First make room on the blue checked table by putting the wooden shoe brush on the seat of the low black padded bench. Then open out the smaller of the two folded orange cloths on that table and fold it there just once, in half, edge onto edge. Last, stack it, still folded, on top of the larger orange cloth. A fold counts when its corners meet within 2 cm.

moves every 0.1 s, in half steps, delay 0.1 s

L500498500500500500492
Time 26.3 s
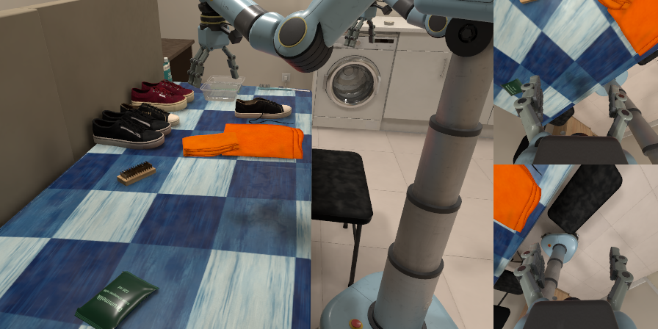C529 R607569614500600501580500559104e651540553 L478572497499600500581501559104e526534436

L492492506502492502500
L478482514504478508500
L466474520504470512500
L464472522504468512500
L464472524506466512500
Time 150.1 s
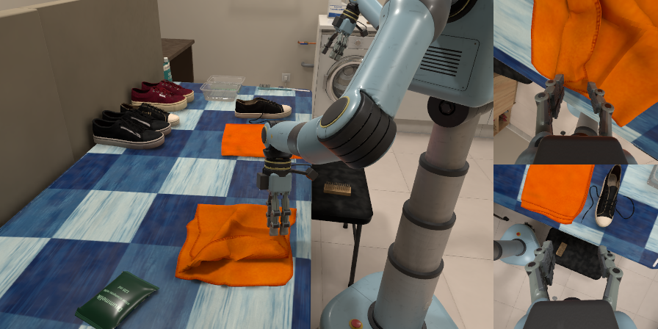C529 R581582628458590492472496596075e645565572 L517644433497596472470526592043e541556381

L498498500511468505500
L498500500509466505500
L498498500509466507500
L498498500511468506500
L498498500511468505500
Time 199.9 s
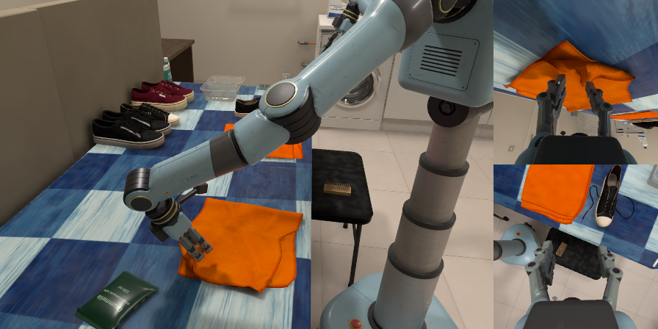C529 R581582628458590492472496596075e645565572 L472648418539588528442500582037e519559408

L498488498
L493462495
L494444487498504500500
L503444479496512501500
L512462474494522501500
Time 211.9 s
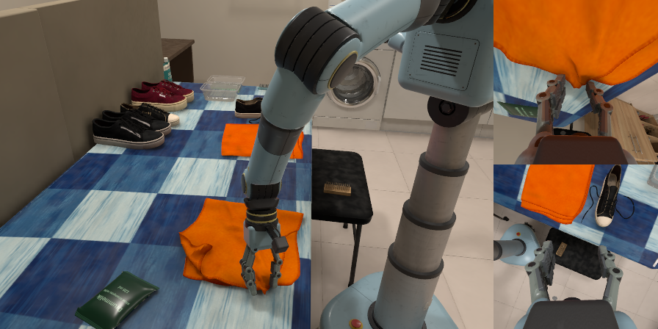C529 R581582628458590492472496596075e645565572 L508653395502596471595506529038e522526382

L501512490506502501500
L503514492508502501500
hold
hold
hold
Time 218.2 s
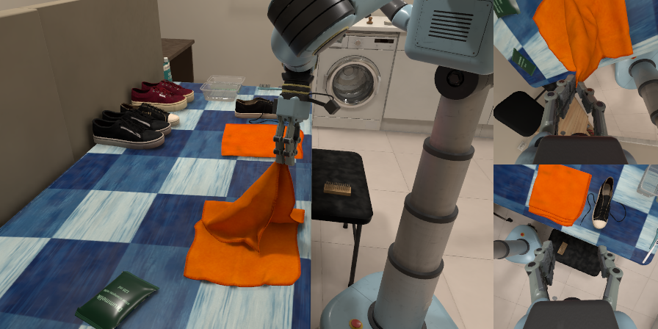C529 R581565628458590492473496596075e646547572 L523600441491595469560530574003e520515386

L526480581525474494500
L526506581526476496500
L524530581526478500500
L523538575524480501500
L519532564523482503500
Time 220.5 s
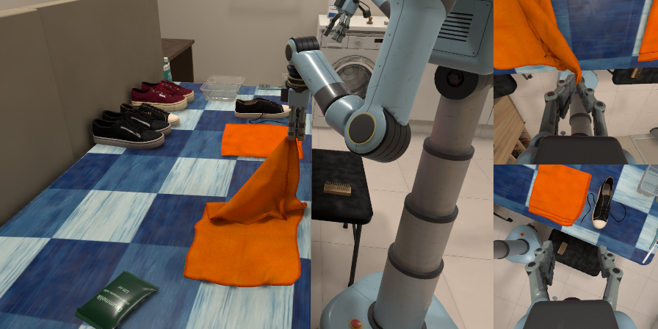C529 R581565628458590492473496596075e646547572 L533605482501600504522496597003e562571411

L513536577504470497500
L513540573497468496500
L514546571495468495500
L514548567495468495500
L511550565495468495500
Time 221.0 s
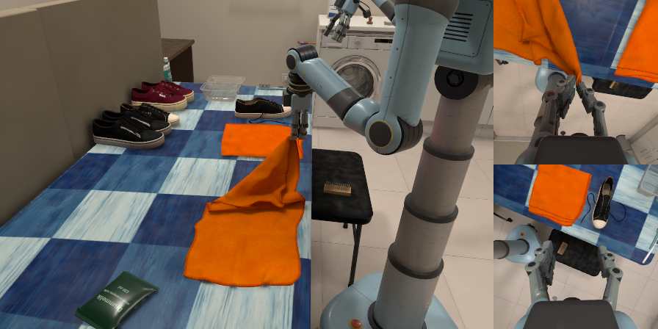C529 R581565628458590492473496596075e646547572 L537614503503600508495492600003e580579437

L511552565495470493500
L509556563499470492500
L509558559501472492500
L508562555505472489500
L506564556506474489500
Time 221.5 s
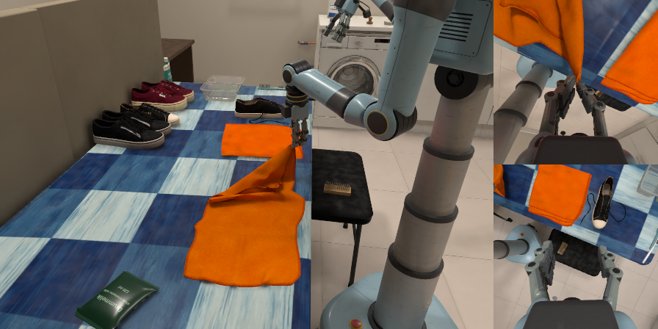C529 R581565628458590492473496596075e646547572 L540629520508600505468498595003e582579455

L505566552505476491500
L503566546503478493500
L501564536502482498500
L500554526498488500500
L500532514
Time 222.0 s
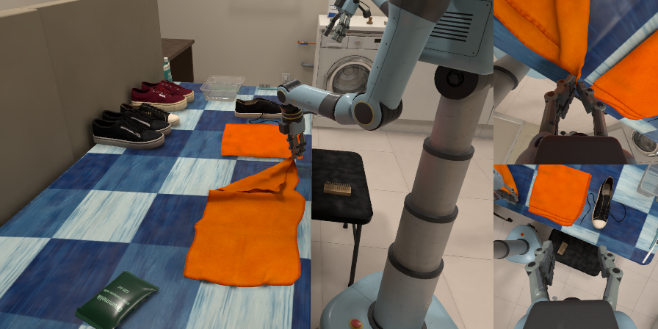C529 R581565628458590492473496596075e646547572 L542648535515598510448500585003e577577464

L499510504
hold
L499500496500498500500
L500500498
hold
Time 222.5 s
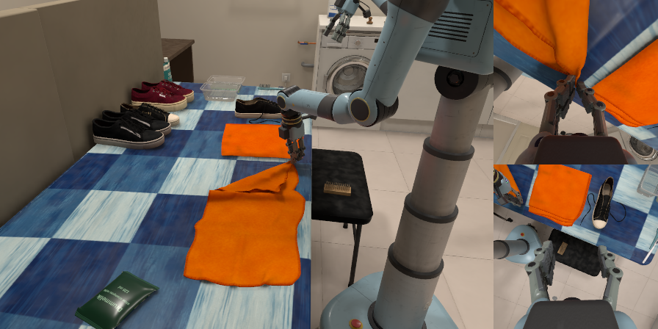C529 R581565628458590492472496596075e646547572 L542652537514599509446500584003e576576467

hold
L500500498500500500533
hold
hold
hold
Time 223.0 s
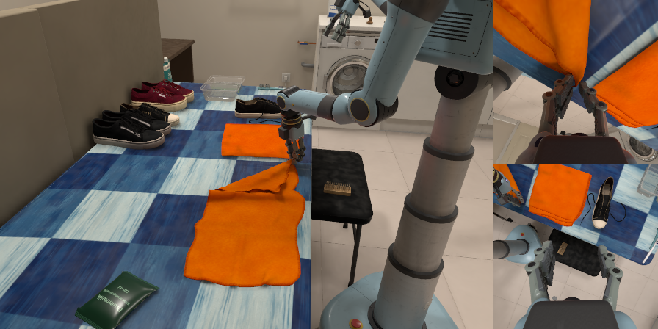C529 R581565628458590492472496596075e646547572 L542652536514599509445500584017e576576467

hold
L500498500
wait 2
L502484500
L502458500502500498500
L497442490501504496500
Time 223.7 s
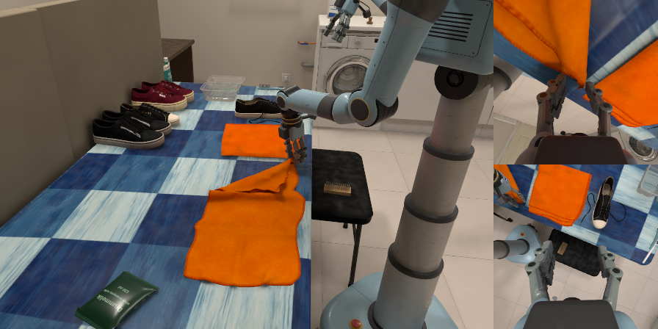C529 R581565628458590492472496596075e646547572 L542651536514599509445500584036e576576467

L486444476502514498500
L478464459502524502500
L472490443503530506500
L466508434503534508500
L466514432503536508500
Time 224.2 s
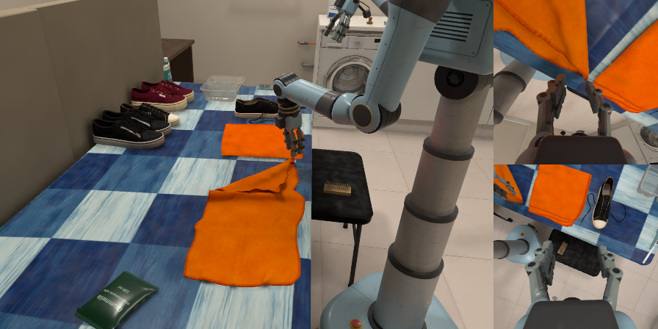C529 R581565628458590492472496596075e646547572 L538640529515598509458498591036e575578459

L468512434501538508500
L471510438501538508500
L473508439501536508500
L473506439501536508500
L475502441501536508500
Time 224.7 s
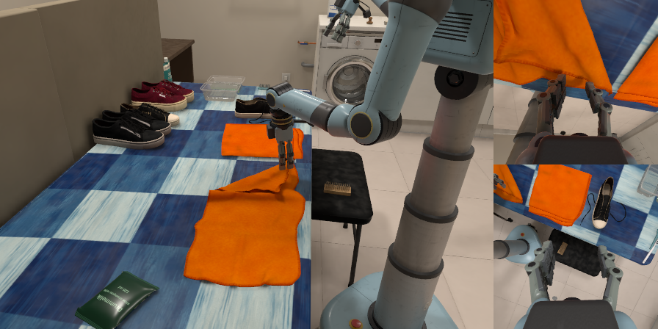C529 R581565628458590492472496596075e646547572 L529643512510599507491494599036e571579444

L478500445499536508500
L480500446499538506500
L480498448499538506500
L482496448499536506500
L483496450499536506500
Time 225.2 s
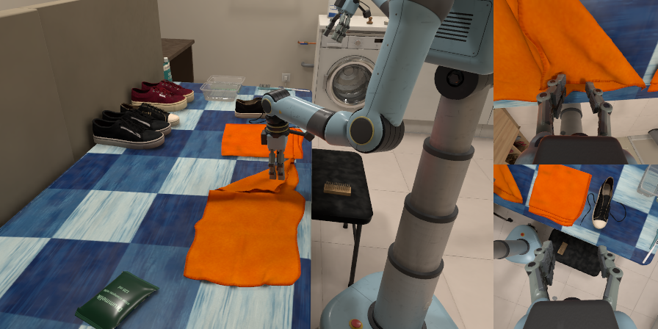C529 R581565628458590492472496596075e646547572 L523643497506600504526495597036e567578431

L485494452499536504500
L487494453499536504500
L488492457499538504500
L488492459498538502500
L490490459498536502500
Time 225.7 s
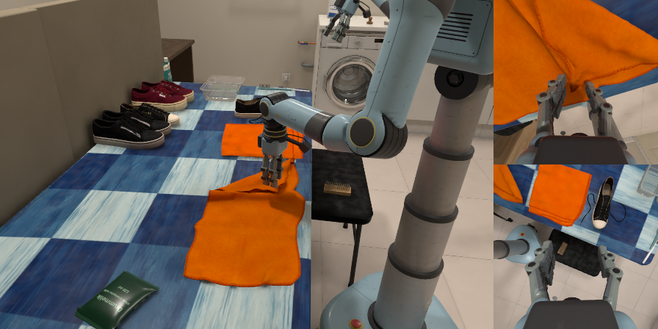C529 R581565628458590492472496596075e646547572 L520642485502600502557497582036e563574419

L490490459499536504500
L493492467498528502500
L495496482498514500500
hold
hold
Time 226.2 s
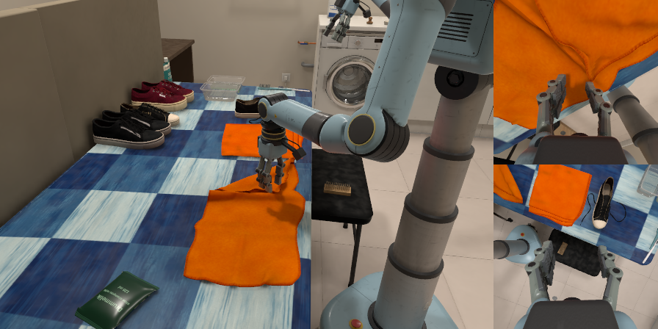C529 R581565628458590492472496596075e646547572 L517640476500600500576500565036e560570410

hold
L506516515
L512534531
L515542536
L513540533500500502500
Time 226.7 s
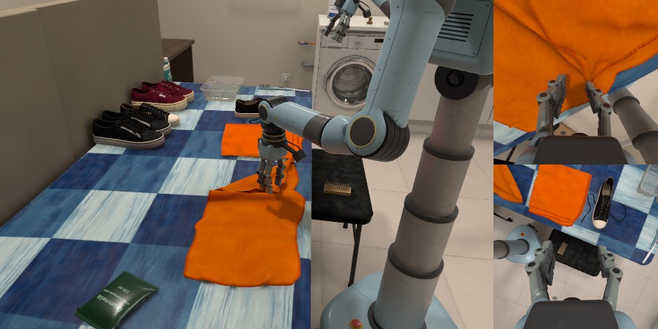C529 R581565627458590492472496596075e646547572 L518642478501600500576500565036e563573415

L509538517
L503532506
L502520500
hold
hold
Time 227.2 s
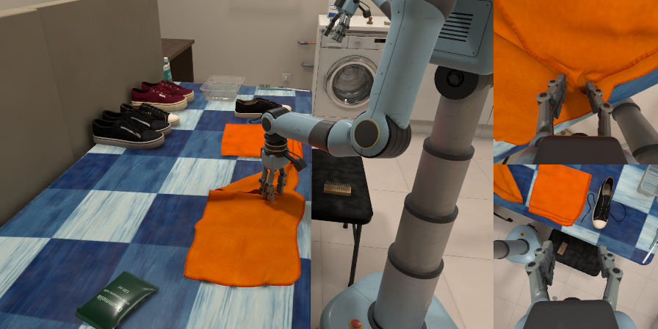C529 R581565628458590492472496596075e646547572 L520652483500600500576500565036e567576422

hold
L500500498500500500490
L500500498500500500490
L500500500500500500490
L500498500500500500490
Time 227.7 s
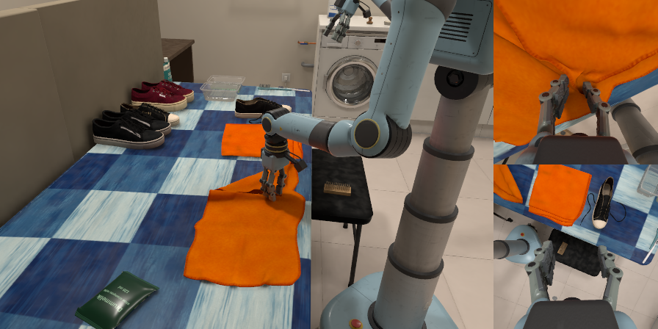C529 R581565628458590492472496596075e646547572 L520652483500600500576500565026e567576422

L500498500500500500490
L500500500500500500491
L500500500500500500493
hold
L500498500500500500495
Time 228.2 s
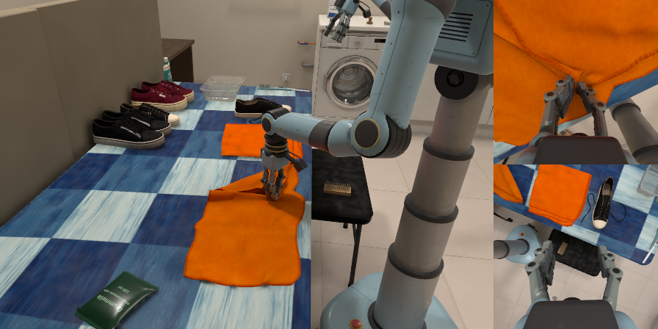C529 R581565628458590492472496596075e646547572 L520652483500600500576500565006e567576422

hold
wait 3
L502500500
hold
hold
hold
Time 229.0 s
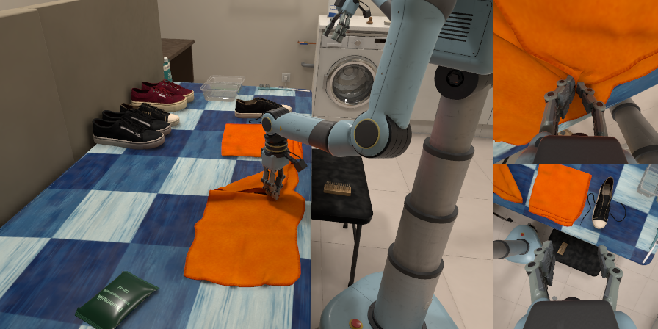C529 R581565628458590492472496596075e646547572 L520652483500600500576500565002e567576422

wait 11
L496478499
L492456497
L487444496500504500500
L483444494500510500500
L479442495500516498500
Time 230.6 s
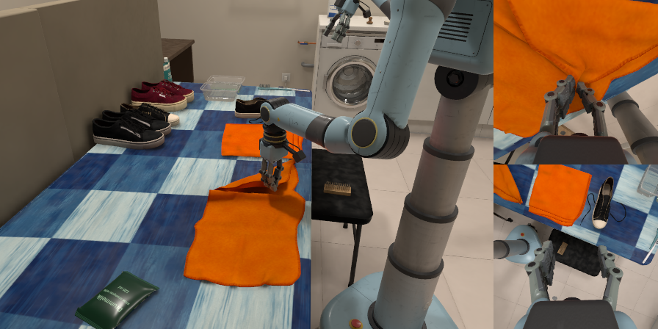C529 R581565628458590492472496596075e646547572 L518643483500600500577500563003e565575419

L475442496500520498500
L473442494500522500500
L473444494500522500500
L475446496500520500500
L479454495500516500500
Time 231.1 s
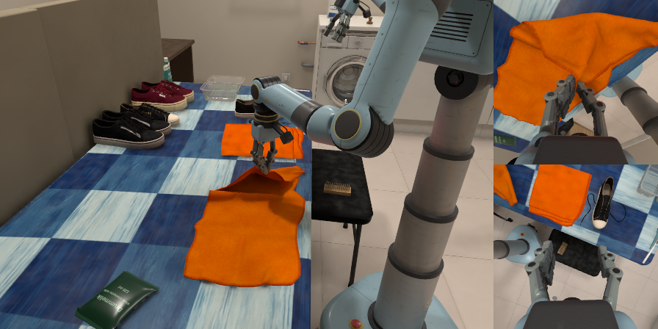C529 R581565628458590492472496596075e646547572 L512628482500600500588500548002e554570414

L487472496500510500500
L494490499
hold
hold
hold
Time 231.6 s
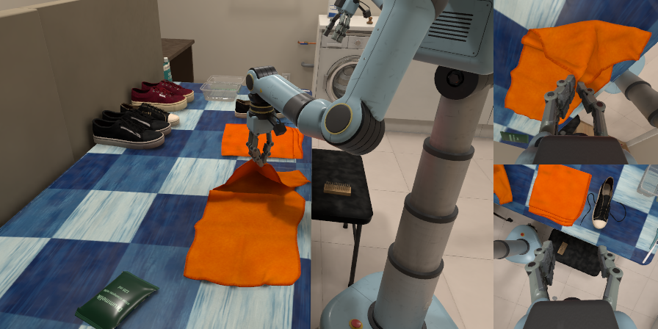C529 R581565628458590492472496596075e646547572 L509623481500600500590500543002e549567412

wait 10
L485478496500508500500
L469454492500514500500
L456440488500518500500
L452438487500520500500
L443442484500524500500
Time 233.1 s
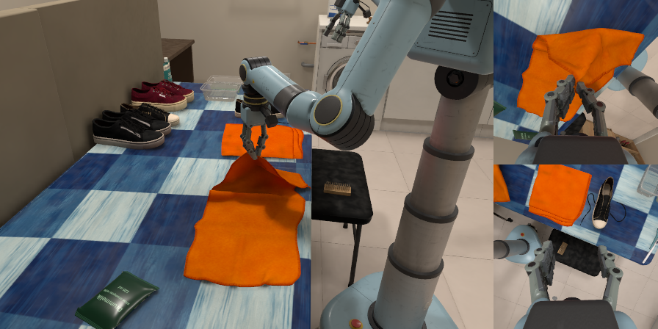C529 R581565628458590492472496596075e646547572 L505617480500600500593500537002e541562410

L439450483500528500500
L434464477500532500500
L431476470500536500500
L437490457500534500500
L446502445500528502500
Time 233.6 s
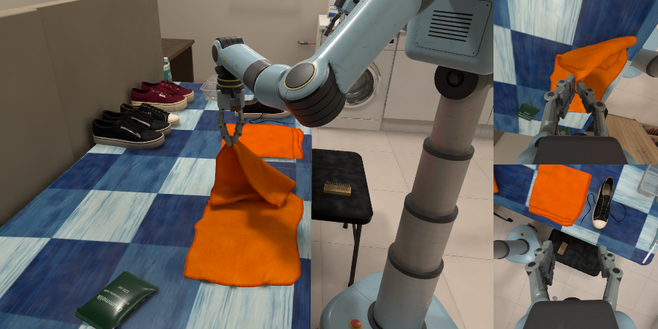C529 R581565628458590492472496596075e646547572 L487605474500600500600500509002e526548405

L454514434500524502500
L462522431500522500500
L466528430500520500500
L470534432500518502500
L474540433500514502500
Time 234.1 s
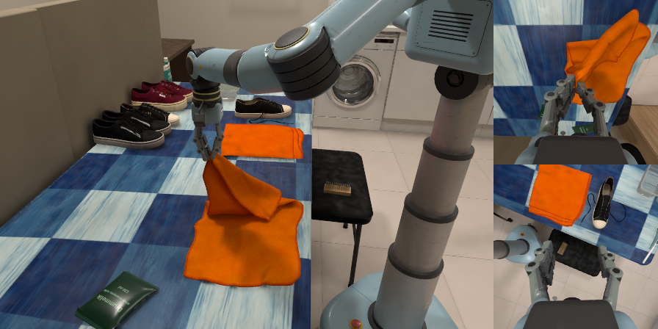C529 R581565628458590492472496596075e646547572 L475609458501600500599499486002e521533396

L478544434500512500500
L481546436500510500500
L483548438498510502500
L485550438498510502500
L487552437500508500500
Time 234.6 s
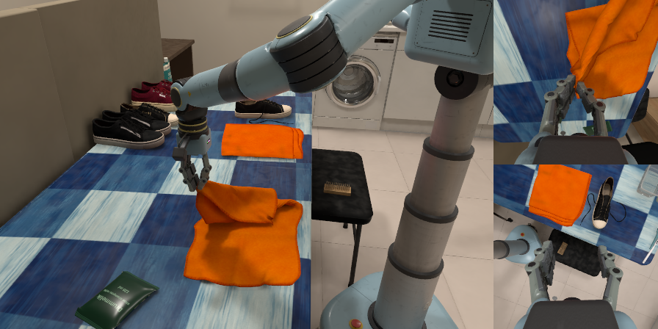C529 R581565628458590492472496596075e646547572 L469621441500600500597500475002e522530392

L487552437500506500500
L487552439500506502500
L489552439498506502500
L491552439498504502500
L492548445500504502500
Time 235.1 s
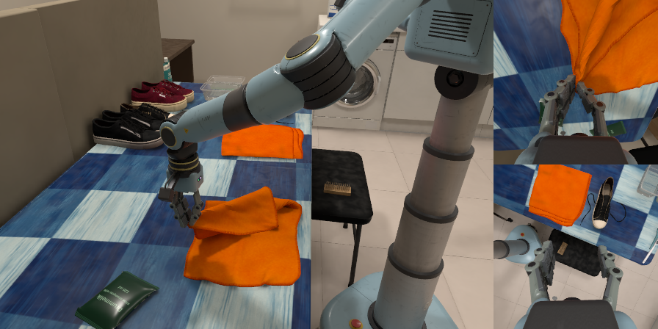C529 R581565628458590492472496596075e646547572 L466635424501600500595499469002e526537393

L491540453500504502500
L496524472
L499508490
hold
hold
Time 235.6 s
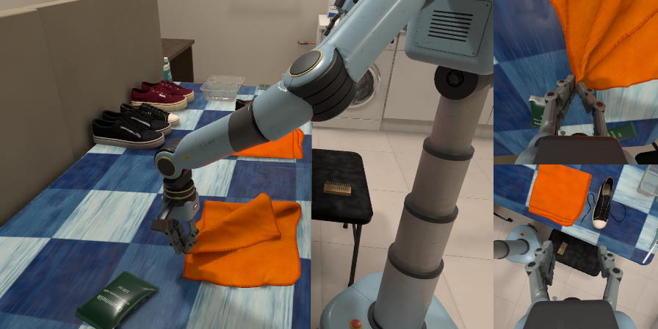C529 R581565628458590492472496596075e646547572 L464643414500600500594500466002e528542396

hold
hold
L499514496
L499528490
L498536486
L497534482
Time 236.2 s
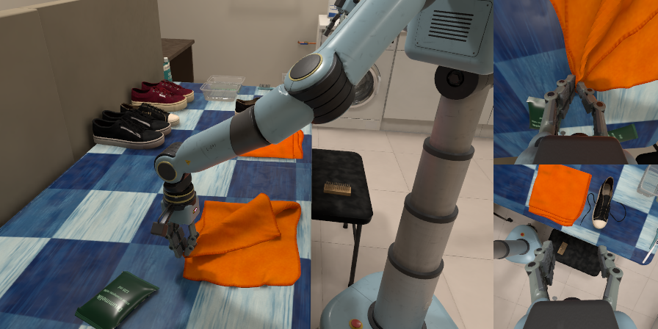C529 R581565628458590492472496596075e646547572 L464645413500600500594500467002e529545398

L497530478
L496524474
L497514482
hold
hold
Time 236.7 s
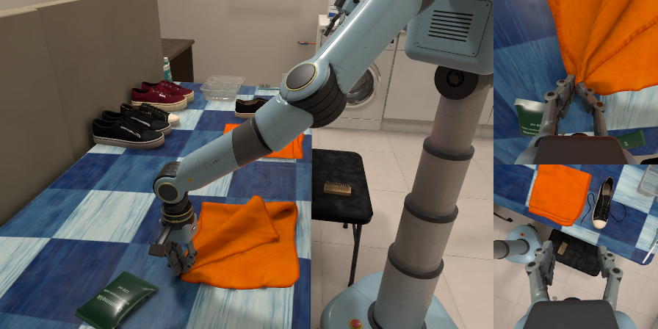C529 R581565628458590492472496596075e646547572 L463654408500600500594500467002e528550406

hold
hold
L501482504
L501464508
L504456512
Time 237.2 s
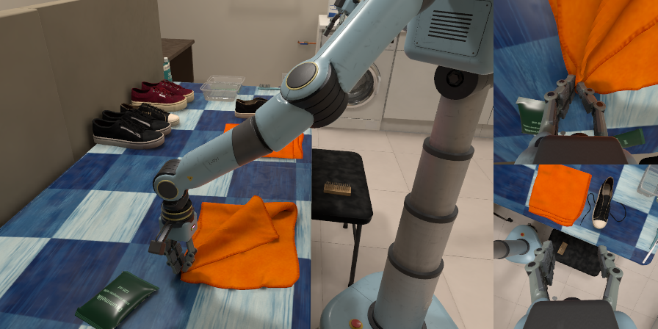C529 R581565628458590492472496596075e646547572 L463651408499600499594500467002e528549404

L504458512
L504458514
L502458512
L500468498
L497480482
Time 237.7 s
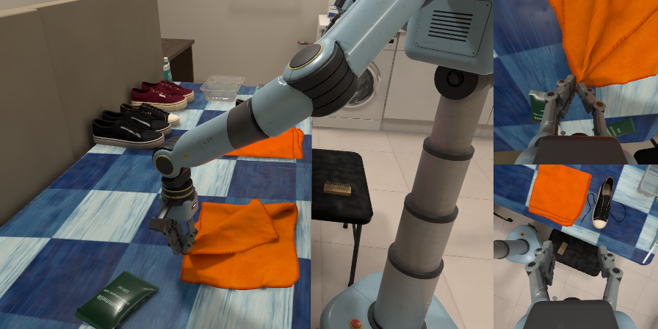C529 R581565628458590492472496596075e646547572 L464640411499600499594500466002e528540394

L498492484
hold
L500500498
hold
L500498500
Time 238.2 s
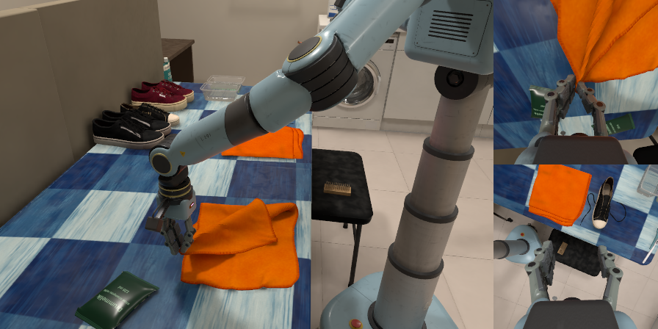C529 R581565628458590492472496596075e646547572 L463639409500600500594500466002e527537392

hold
hold
L499514494
L499528490
L499536490
L498534488
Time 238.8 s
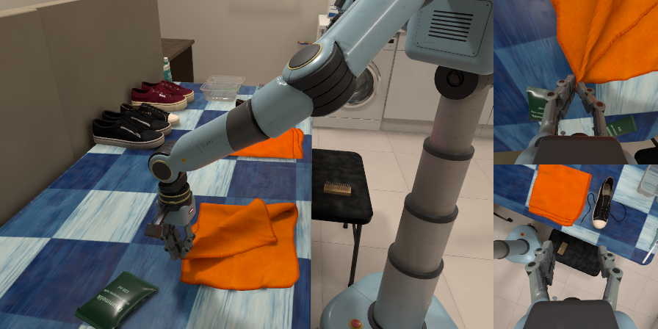C529 R581565628458590492472496596075e646547572 L463643407500600500594500467002e527540394

L498534488
L498534488
L499534490
L499532490
L499520494
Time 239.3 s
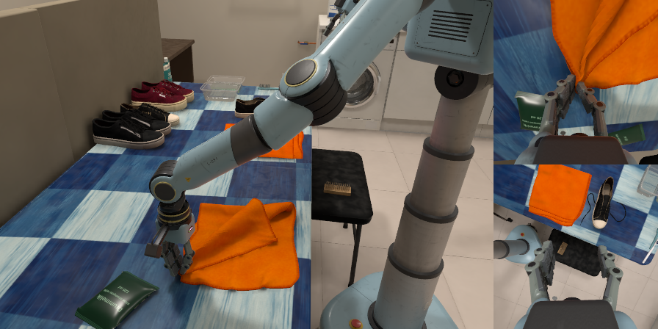C529 R581565628458590492473496596075e646547572 L463651405500600500594500467002e527548403

hold
hold
hold
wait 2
L500500500500502500527
hold
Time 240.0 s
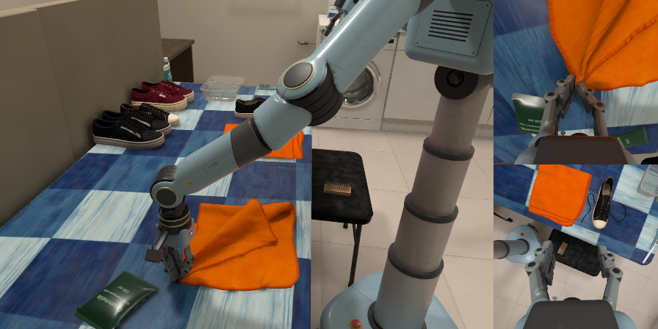C529 R581565628458590492472496596075e646547572 L463654404500600500594500467002e527549407

L502500500500500500500
hold
hold
L500498500
hold
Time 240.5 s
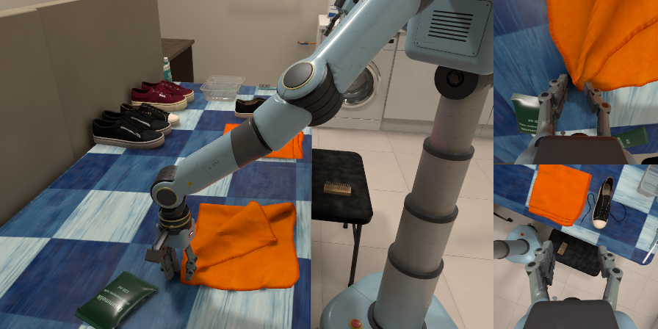C529 R581565628458590492472496596075e646547572 L463654404500600500594500466030e527549407

L498496500
L494494501
L492482501
L494468501
L500454500
L506446501500498500500
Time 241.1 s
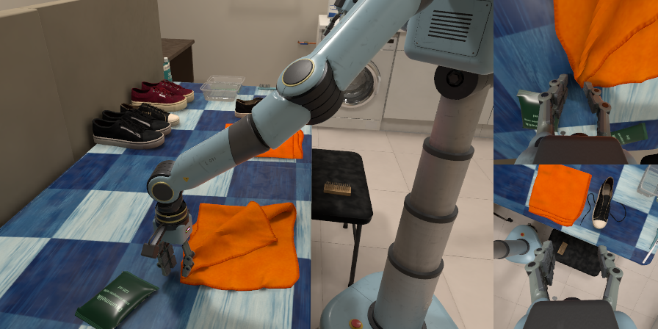C529 R581565628458590492472496596075e646547572 L461650404500600499594500466030e527547404

L521450505500490498500
L538464511498476498500
L551476517498466498500
L559482518497462496500
L561484517497462496500
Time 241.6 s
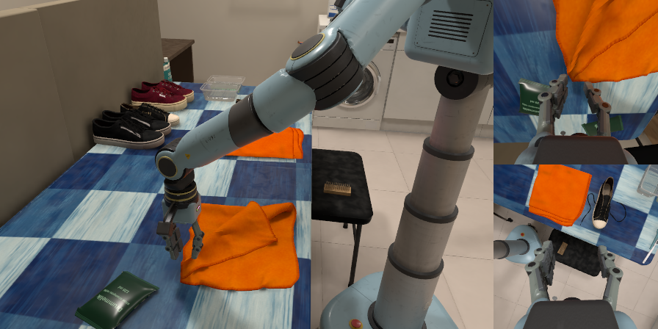C529 R581565628458590492472496596075e646547572 L468640407500600498598500480030e528534388

L561486519497464496500
L561486519497464496500
L563486519497462496500
L562490521495462497500
L560492524495462497500
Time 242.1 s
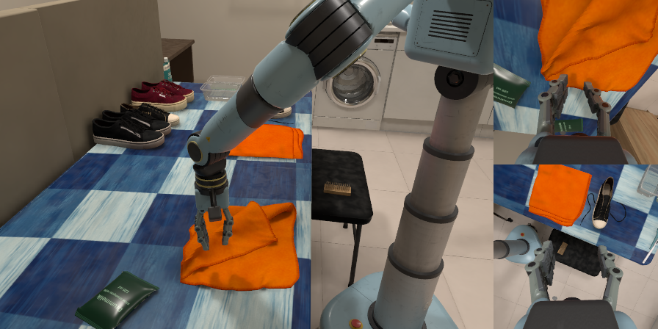C529 R581565628458590492472496596075e646547572 L482636411502600495599498510030e526520382

L558494522498464498500
L553498521500464500500
L548500521502464502500
L546502524502464502500
L544504524502464502500
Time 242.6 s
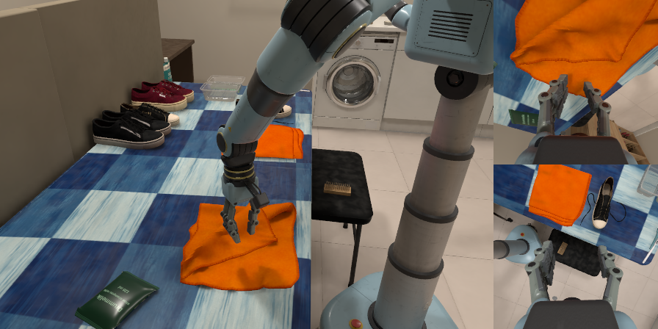C529 R581565628458590492472496596075e646547572 L498635418504600495589499545030e525515382

L544506524502464502500
L546508522501464504500
L544510524501464504500
L544510526503464504500
L544508526502464502500
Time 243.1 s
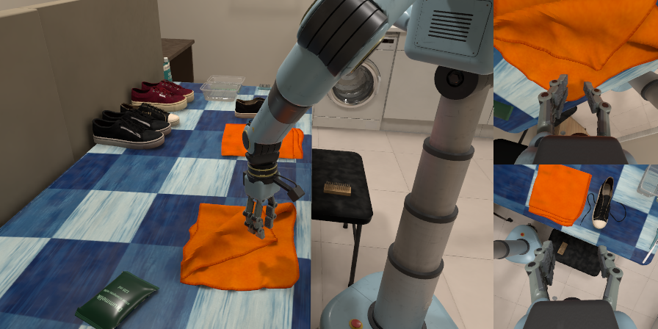C529 R581565628458590492472496596075e646547572 L509637423503600497572500570030e531520378

L544508524502464502500
L542510524503464504500
L531508518503474504500
L515502508
hold
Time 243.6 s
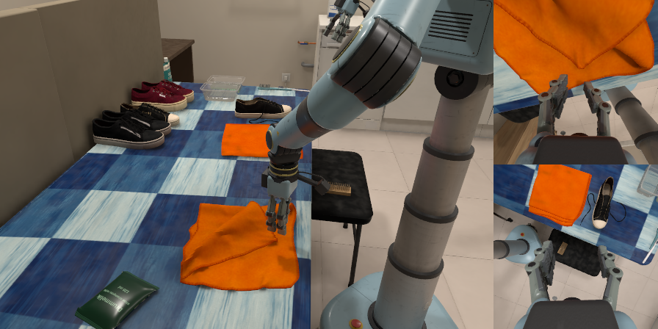C529 R581565628458590492472496596075e646547572 L520639430500600500545500589030e542529375

hold
hold
hold
hold
L502500498
hold
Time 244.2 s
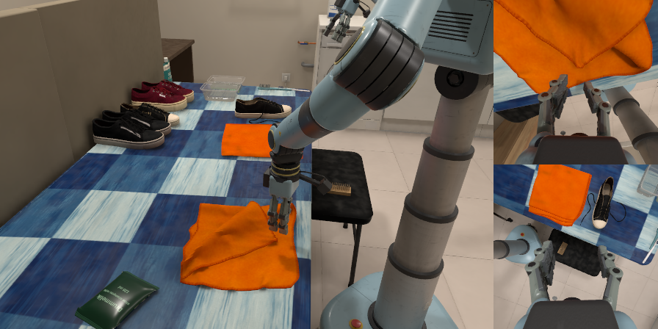C529 R581565628458590492472496596075e646547572 L521639430500600500544500590030e542529375

hold
L498502502500500500507
L491520509500504500500
L484540518500508500500
L485550522500510500500
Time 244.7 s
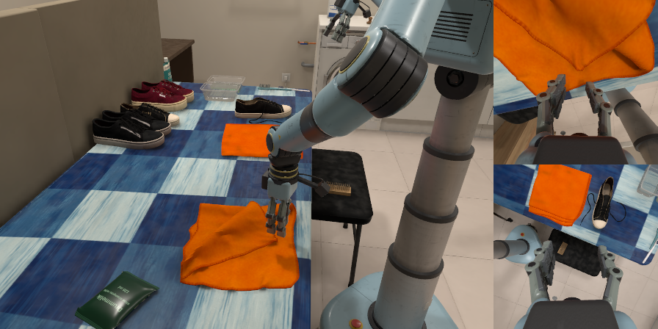C529 R581565628458590492472496596075e646547572 L520641431500600500545500590037e544532375

L487548520500508500500
L494544513
L497536507500502500500
L500522500
hold
